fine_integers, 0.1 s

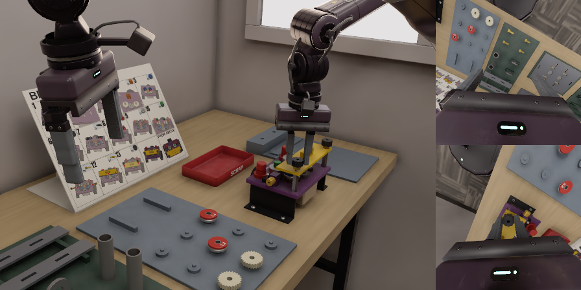R 442 -206 144, 0 0 -100, 83 55 0, 26. L 523 286 304, -4 -14 -99, -36 93 -11, 110. Base. Camera 85 652 541, 51 -77 -38, -82 -57 3
44197,-20570,14405,14871,27661,-40,2596,52296,28573,30415,5619,-30188,1979,11000,0,0,0

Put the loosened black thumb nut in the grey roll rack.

44231,-20500,14440,10878,29467,-44,2040,52311,28591,30385,5622,-30186,1976,11000,4,8,2
